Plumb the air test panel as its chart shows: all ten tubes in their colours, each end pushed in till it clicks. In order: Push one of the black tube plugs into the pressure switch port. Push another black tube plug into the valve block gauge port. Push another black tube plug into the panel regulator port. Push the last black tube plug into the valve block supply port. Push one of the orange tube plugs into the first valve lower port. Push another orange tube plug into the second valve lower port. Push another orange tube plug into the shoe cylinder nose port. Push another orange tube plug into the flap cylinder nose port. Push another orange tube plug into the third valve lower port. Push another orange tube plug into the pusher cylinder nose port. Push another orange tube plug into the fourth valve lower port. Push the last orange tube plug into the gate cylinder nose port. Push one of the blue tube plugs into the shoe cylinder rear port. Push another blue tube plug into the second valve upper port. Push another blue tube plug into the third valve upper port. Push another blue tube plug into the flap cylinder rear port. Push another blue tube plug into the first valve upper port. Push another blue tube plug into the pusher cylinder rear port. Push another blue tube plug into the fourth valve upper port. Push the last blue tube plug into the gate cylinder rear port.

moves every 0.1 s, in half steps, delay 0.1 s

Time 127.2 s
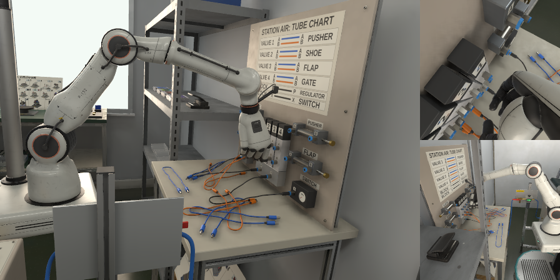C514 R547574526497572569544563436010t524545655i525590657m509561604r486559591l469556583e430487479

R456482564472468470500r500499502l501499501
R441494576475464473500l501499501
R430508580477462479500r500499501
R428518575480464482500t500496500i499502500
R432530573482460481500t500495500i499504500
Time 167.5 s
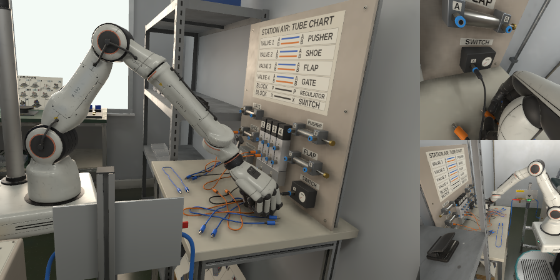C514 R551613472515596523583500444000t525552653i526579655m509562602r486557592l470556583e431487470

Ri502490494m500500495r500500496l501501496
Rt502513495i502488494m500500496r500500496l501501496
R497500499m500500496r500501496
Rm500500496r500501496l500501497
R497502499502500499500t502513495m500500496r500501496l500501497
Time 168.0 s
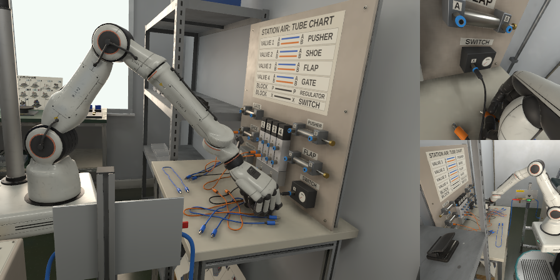C514 R551613472515596523583500445000t524553653i526578655m509562595r486557585l470557577e431487470

Rm500500496r500501496l500501497
Rm500501496l500501497
Rr499502498
Rm500502498r499502498l500501498
hold
Rr500502499
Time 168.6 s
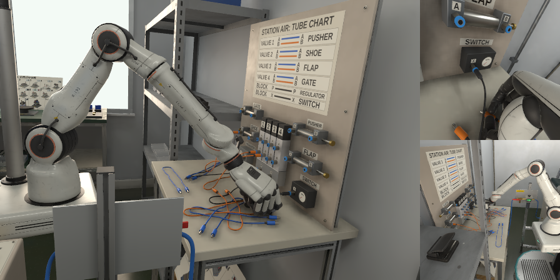C514 R551613472515596524583500445000t524553653i526578655m509564589r486560580l469559572e431487470

R497500499
R492494497
R487488494500502500500
R481474488t503511495i502490495
R476464483500506500500t502506497i501494497m500500499r499501499
R476454477500512500500t502505498i501495498
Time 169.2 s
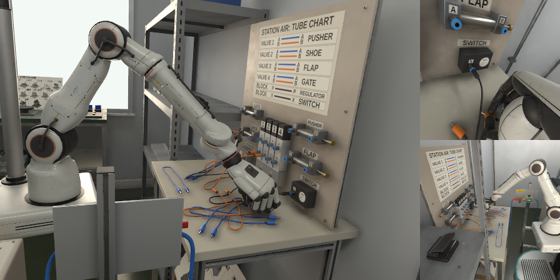C514 R548610470516596523582500443000t524553653i526578656m509564589r486561580l469559572e426484469

R480444471501520502500t502507497i501493497
R485434465505530507500t502509496i502491496
R492436462506538510500t502510495i502490495
R508458465508536514500t502512494i502489494
R525480476509530514500t502513494i502488493
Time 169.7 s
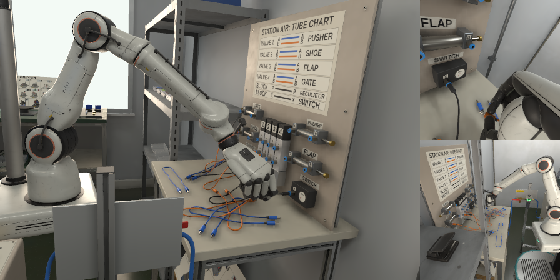C514 R545594461518596522564506424000t524553654i526578656m509564588r485562579l469559572e420481469

R538464492511528511500
R544432503510526509500t503515493i503486493
R548420501512524508500
R552426495514524508500
R547436495515522505500
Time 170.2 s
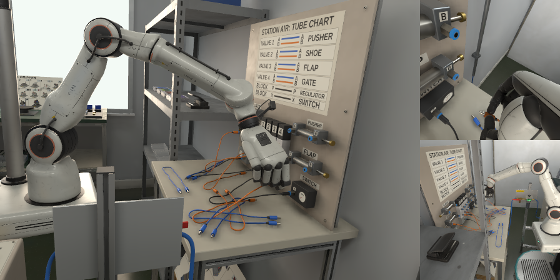C514 R557580459515595528541520411000t525554654i528578657m509564588r485562579l469559572e430486468

R539446500514516503500
R533474507510510503500
R531496508
R522508507502502499500
R512506504
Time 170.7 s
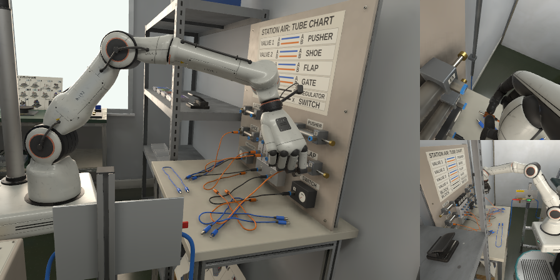C514 R566572461515593535530529409000t525554654i528578657m509564588r485562579l469559572e438492468

R503502503t502510495i500490494
Rt502506498i500494497
hold
Ri501494497
hold
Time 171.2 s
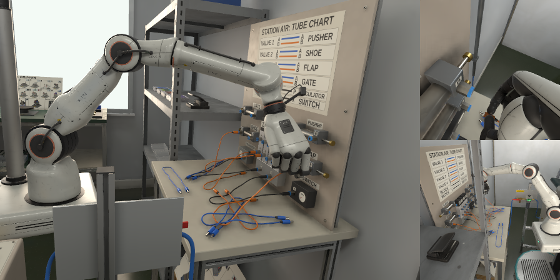C514 R568573461516592535530529409000t525553654i527578657m509564588r485562579l469559572e440493468

hold
hold
hold
R501498504501498502500t502507497i501493496m500500501
R507498506499496503500t502508496i501492495
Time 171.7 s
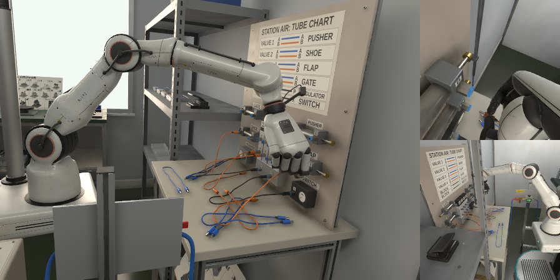C514 R569573461516592535530530409000t525553654i526578657m509564588r485562579l469559572e440494468

R510498505499496503500
R511498506499496503500
R511496506501496502500
R508498505501496502500
R503498503
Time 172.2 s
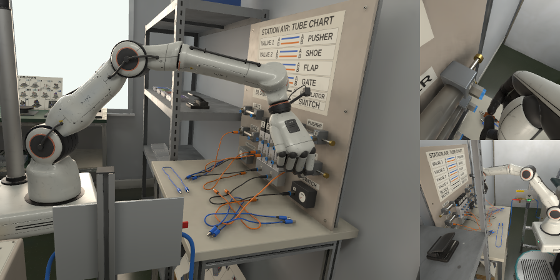C514 R572573463512593535533530410000t525553654i526578657m509564589r485562579l469559572e445498468

R501498502500498500500
R498498501
hold
hold
R500496500
R504498500
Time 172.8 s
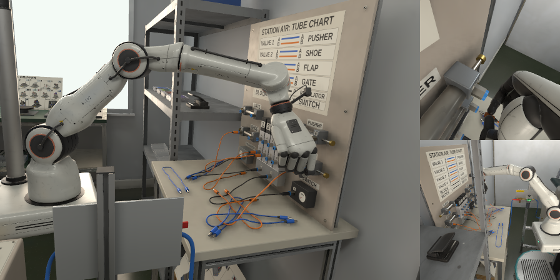C514 R572573463511593535534530411000t525553654i526578657m509564589r485562579l469559572e445498468

R505498502
R503498503
R503496503
R503498501
hold
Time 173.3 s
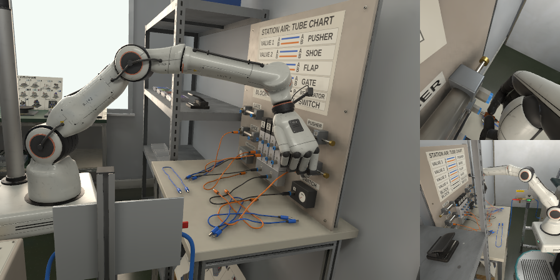C514 R574573464511593535534530411000t525553654i526578657m509564589r485562579l469559572e447500469

hold
Rt502510495i502490495
Rt501508496i501492496
R501498502t501509496
hold
R501498502t502510495i502490495
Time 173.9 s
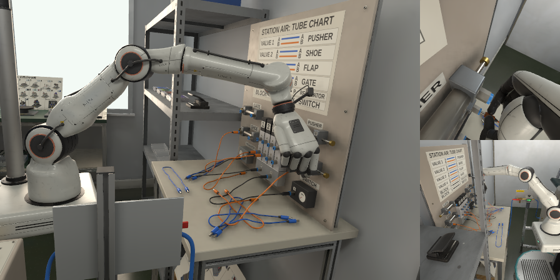C514 R574573464512593535534530411000t525553654i526578657m509564589r485562579l469559572e447500469

R501498504t502512494i502489494
Rt503514493i503487493
R502496506t503516492i503485491
R505496507t503518491i503483490
R505498509t503518490
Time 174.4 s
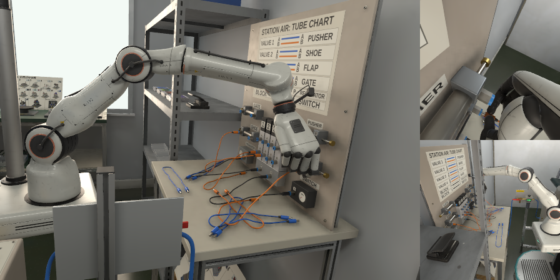C514 R575573464512593535533530411000t524553654i526578657m509564589r485562579l469559572e448501469

R505496509i503482489
R509496512
R511496513
R513496512
R515496511
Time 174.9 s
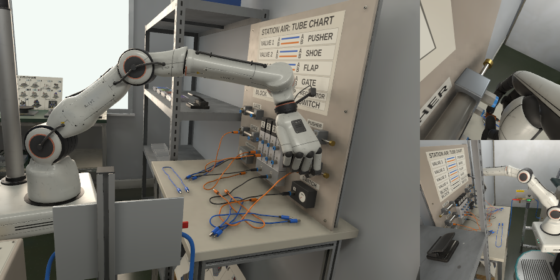C514 R576573464511593535533530410000t522554654i529578657m509564589r485562579l469559572e450503469

R513496512
R511496513
hold
hold
hold
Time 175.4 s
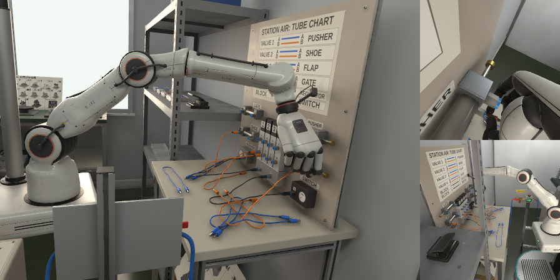C514 R577573464512593535532530410000t521555653i529578657m509564589r485562579l469559572e450504469

hold
R507496508t504511495i500487493
R502496506t501503499i500497499
R499498503t500499500i500501500
R496498501t501498500i501501500
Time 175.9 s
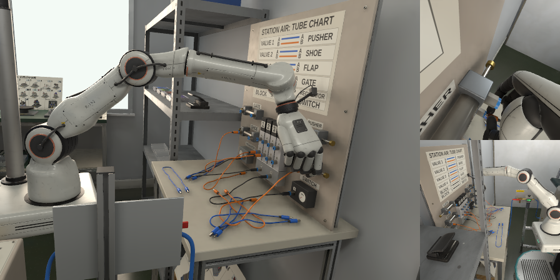C514 R577573465512593536533530411000t520554654i528579657m509564589r485562579l469559572e450503469

Rt501498500i501502500
R499500503t500497500i500502500
Rt501495500i499506500m500499504r500499502l500499502
R498498501t502496500i499507500m500499508r501495505l501497507
R493498498501502497500t503499501i497505500m500499508r500499507l501498505
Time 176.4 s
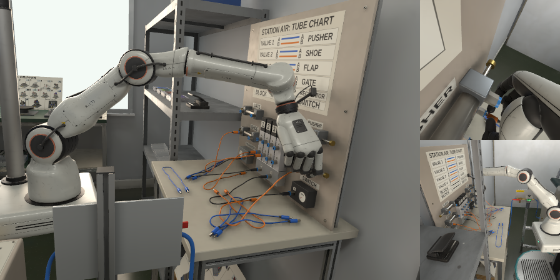C514 R577573465512593535534530411003t521549654i528584657m509563592r485561581l468558573e450503469

R486500497502504493500t502500501i497500500m500500508r500499504l502497505
R486498497503506490500m500499507r500502506l501499506
R487500499503506490500t501500500m500498505r500501505
R486502497503506492500m500500503r500500503l500501504
R486502497502506493500m499500502r500499502l500500502
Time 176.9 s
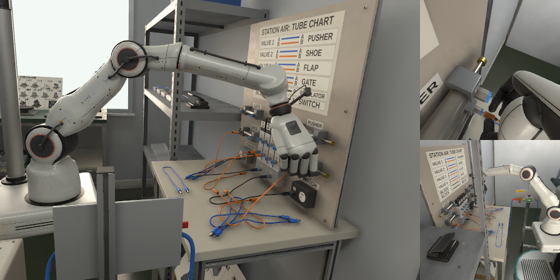C514 R574574464520591537531530410004t524548655i525586657m509561604r486560591l470556583e443496469

hold
Rm500500501r500499502
R498498501500500500500
Rr500499502
Rt500502500i500497500
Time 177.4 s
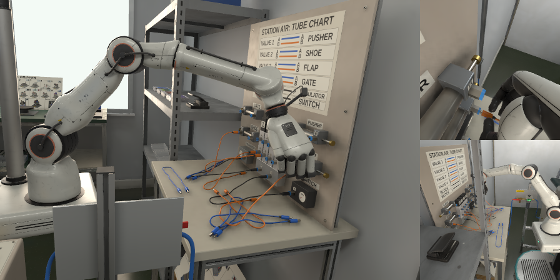C514 R574574464522590537531529409004t524548655i525586657m509561605r486558593l469555584e441495469

Rt500505500i501494500
hold
Rt500499500i501494499
Rt500500499i500498499
Rt501504498i501495497m500500498r500500498l501501498
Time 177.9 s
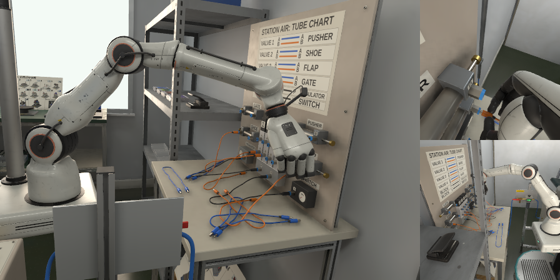C514 R574574464522590537530529409000t524550655i526580657m509562605r486557594l469555584e441495469

Rt501508496i501493496m500500495r500500496l501501496
Rt501509496i501492496r500500496
Ri501492496m500500495r500500496l501501496
Rm500500496r500500496l501501497
Rt501508497m500500496r500500496l501501497
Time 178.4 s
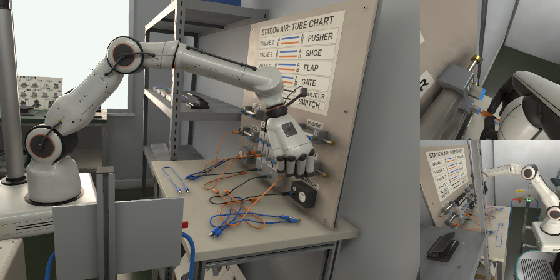C514 R574574464522590537530530409000t524552654i526579656m509562599r486557588l470557579e441495469

Rm500500496r500501496l500501497
Rm500500496r500501496l500501497
Rt501510496i502490495m500500496r499501496l500501497
R498496501t502516492i503485491m500501497r499501497
R499496503t503518491i504483490m500501497r499502498l500501498
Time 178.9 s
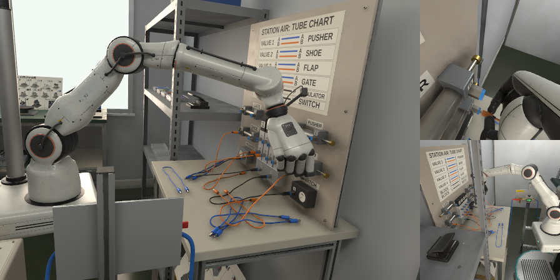C514 R574574464522590537530530409000t524553654i526579656m509562592r486558582l470559574e441495469

Ri504482490m500502498r500502498
R500496504
R501496504r500501499
R502496506
R505496507
R508496510
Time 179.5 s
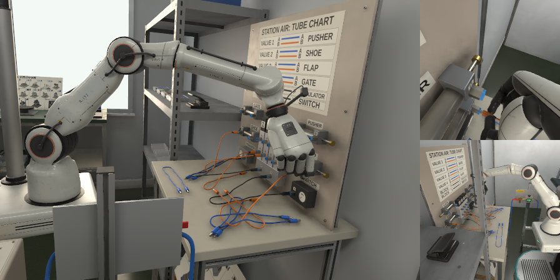C514 R574574464522590537530530409000t524554653i526579656m509564589r486561580l469559573e442495469

R509496512
R511496511
R513498512
R513498512
hold
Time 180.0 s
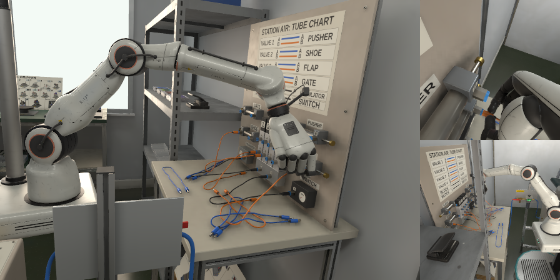C514 R575574465522590537530530409000t524554653i526579656m509564589r486561580l469559573e443496469

hold
hold
R503498507
R498498505
R494498502
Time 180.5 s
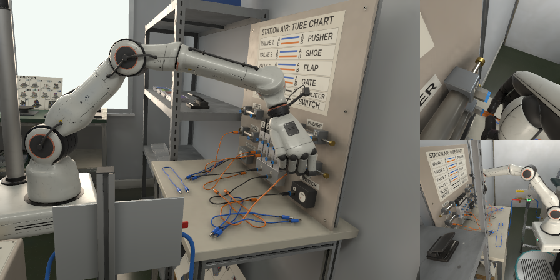C514 R575574465523590537530530409000t523554653i526579656m509564589r486561580l469559573e443496469

R492498501
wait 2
Rt502513494i503486493
Rt501505498i501495498
R497498503t500499500i499500500
R499500503t500499500i499501500
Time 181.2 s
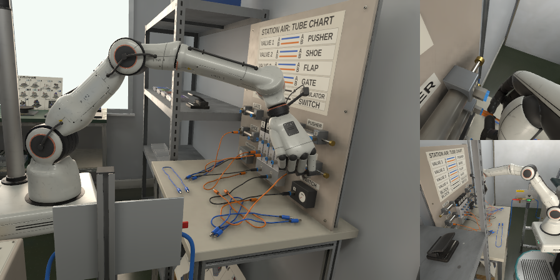C514 R575574465522590537530530409000t524553654i526580657m509564589r486561580l469559573e442496469

R499500503t500498499i500501499
Rt500498499i500502499
R493494498t500494500i499506499m500499502r500499502l500499502
R487486494t500493501i499508500m500499508r500498506l500500504
R476472488499500498500t500495501m500497510r500499505l500499505
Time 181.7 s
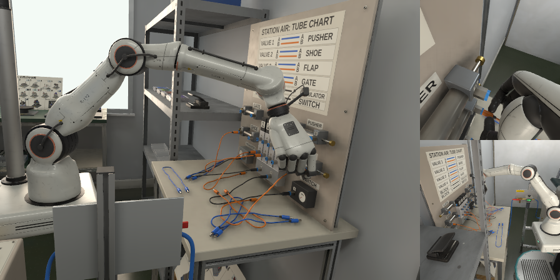C514 R575574465522590537530530409003t524549653i525584656m509564590r486560581l469559573e442495469

R468464489497500497500i500502500m499499510r500498509l501497507
R462454506491498493500m499500507l501497506
R456456532486498490500i500499500m500500503r500499506l501498504
R454480558482498492500m500500503l500500503
R451514572481498496500l501500502
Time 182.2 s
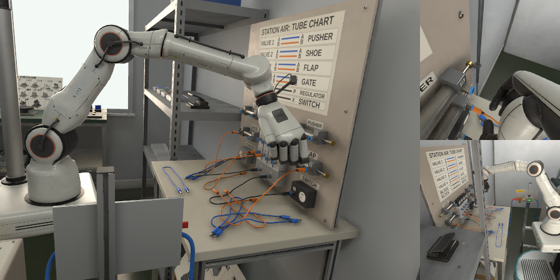C514 R565564467528591530533520408010t524544654i525590656m509561603r486557592l470555583e428485472

R445542568481498501500r500500501
R443558554484498504500
R450570543488498502500
R456582536490496502500t500497500i499503500
R457584527492496501500t500495500i499504500
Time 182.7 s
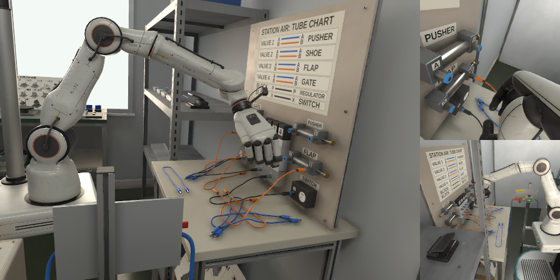C514 R551578482528595517535506407010t524544654i525590657m509561605r486557594l470556584e422483478

R453582516494496500500
R454582513494496502500i500502500
R464580512494496502500
R487570511497496503500
R506556510499498503500
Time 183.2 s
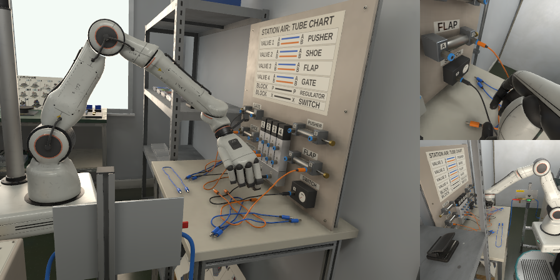C514 R541601486526596511539500408017t524539654i524594657m509561605r486557594l470556584e425485481

R516534509
R513518506
R507506502
hold
hold
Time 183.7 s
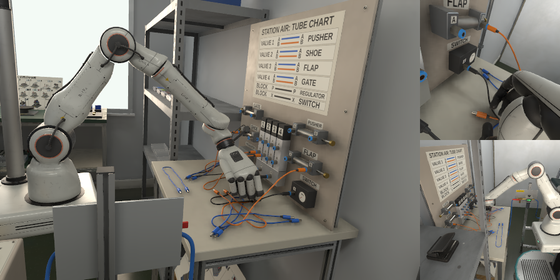C514 R544609488525596511540500408017t524539654i524594657m509562605r486557594l470556584e430488483

hold
hold
hold
hold
hold
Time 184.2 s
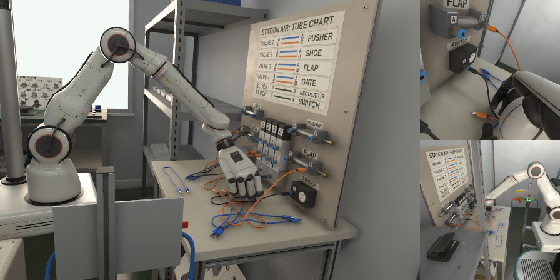C514 R544609488525596511540500408017t524539654i524594657m509562605r486557594l470556584e430488483

hold
Ri499500499
hold
hold
Rt500501500
